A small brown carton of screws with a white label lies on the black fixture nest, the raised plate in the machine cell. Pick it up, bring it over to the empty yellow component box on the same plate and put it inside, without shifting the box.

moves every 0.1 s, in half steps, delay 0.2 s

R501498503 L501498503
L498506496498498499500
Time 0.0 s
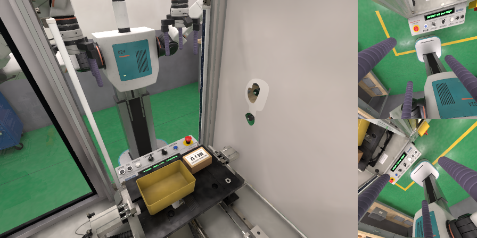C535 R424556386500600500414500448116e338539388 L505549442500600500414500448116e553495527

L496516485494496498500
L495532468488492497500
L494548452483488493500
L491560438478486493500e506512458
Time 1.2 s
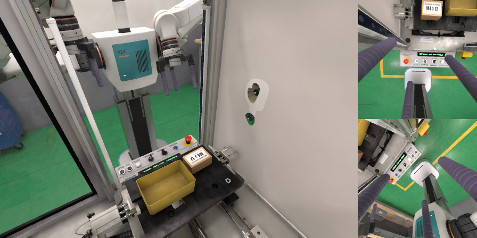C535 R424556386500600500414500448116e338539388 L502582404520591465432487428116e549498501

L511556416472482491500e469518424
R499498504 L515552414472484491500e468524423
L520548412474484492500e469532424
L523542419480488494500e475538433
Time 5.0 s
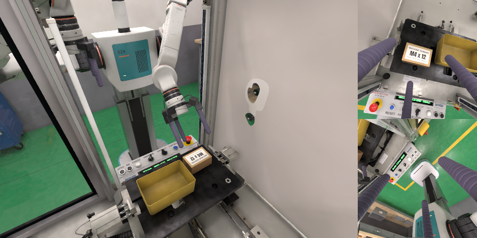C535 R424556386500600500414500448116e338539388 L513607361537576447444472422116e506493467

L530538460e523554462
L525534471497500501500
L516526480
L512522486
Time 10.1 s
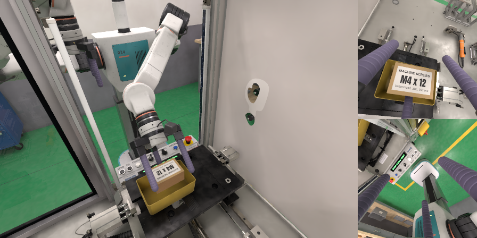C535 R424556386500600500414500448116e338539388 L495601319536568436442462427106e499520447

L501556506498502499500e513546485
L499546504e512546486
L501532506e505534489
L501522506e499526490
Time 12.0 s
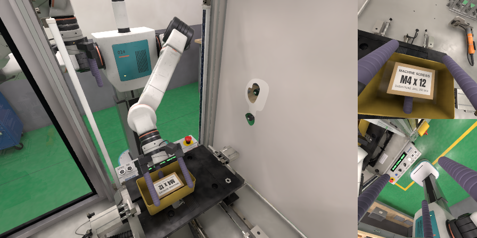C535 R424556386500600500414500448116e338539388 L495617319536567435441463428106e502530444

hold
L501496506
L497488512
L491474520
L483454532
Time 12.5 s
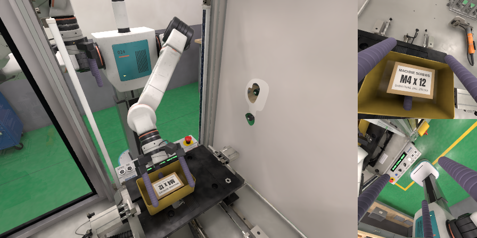C535 R424556386500600500414500448116e338539388 L495617319536567435441463428116e502529444

L478438543
L475428555e507438529
L472424563503500499500e510436536
L476428571e505432542
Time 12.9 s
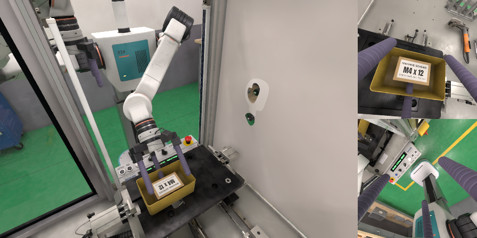C535 R424556386500600500414500448116e338539388 L491607327536567435441462429116e502515450

L480434576e505432547
L484444571e506442545
L488454562e504454537
L490466547e504470527
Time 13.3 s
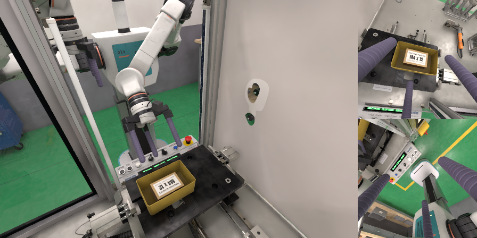C535 R424556386500600500414501448116e338539388 L485592342536567435440463429116e504499460

L494476530
L497490515
hold
hold
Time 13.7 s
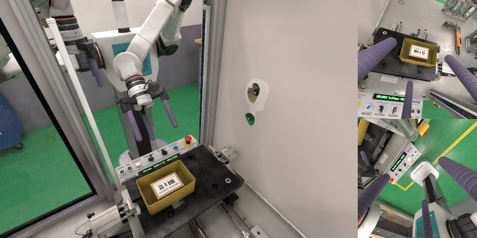C535 R424556386500600500414500448116e338539388 L483585350536567435441463428116e504494465

hold
hold
hold
hold
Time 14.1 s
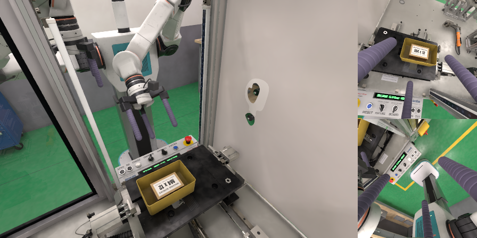C535 R424556386500600500414500448116e338539388 L483585350536567436441464428116e504494465

hold
hold
hold
hold
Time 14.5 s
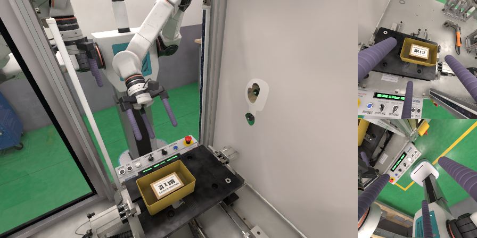C535 R424556386500600500414500448116e338539388 L483585350536567436441464428116e504494465

hold
hold
hold
hold
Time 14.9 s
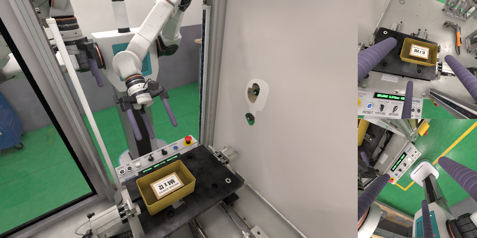C535 R424556386500600500414500448116e338539388 L483585350536567436441464428116e504494465

done
